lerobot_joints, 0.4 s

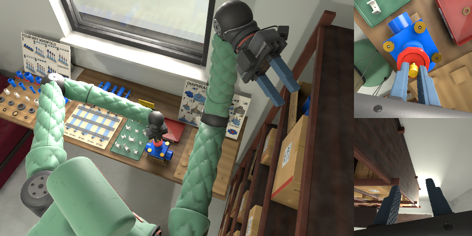R joints 87 -10 -2 105 40 90 73, 422 -305 1091, -63 -76 -13, 4 -19 98, 40. L joints 85 44 -109 120 -106 73 -51, 618 143 201, 0 0 -100, 77 -63 0, 15. Torso joints 841. Base. Camera 46 -250 1482, 49 23 -84, 44 -90 1
{"right_j1.pos": 86.5, "right_j2.pos": -9.7, "right_j3.pos": -1.9, "right_j4.pos": 105.4, "right_j5.pos": 39.9, "right_j6.pos": 89.5, "right_j7.pos": 72.8, "right_grip.pos": 37, "left_j1.pos": 84.6, "left_j2.pos": 44.5, "left_j3.pos": -108.6, "left_j4.pos": 120.0, "left_j5.pos": -105.6, "left_j6.pos": 73.1, "left_j7.pos": -50.7, "left_grip.pos": 14, "t1.pos": 840.8, "forward.pos": 0.0, "left.pos": 0.0, "turn_left.pos": 0.0}

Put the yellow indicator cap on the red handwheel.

{"right_j1.pos": 86.5, "right_j2.pos": -9.7, "right_j3.pos": -1.9, "right_j4.pos": 105.5, "right_j5.pos": 39.9, "right_j6.pos": 89.5, "right_j7.pos": 72.8, "right_grip.pos": 37, "left_j1.pos": 83.2, "left_j2.pos": 44.2, "left_j3.pos": -109.1, "left_j4.pos": 119.2, "left_j5.pos": -107.2, "left_j6.pos": 72.1, "left_j7.pos": -50.7, "left_grip.pos": 7, "t1.pos": 840.9, "forward.pos": 0.0, "left.pos": 0.0, "turn_left.pos": 0.0}
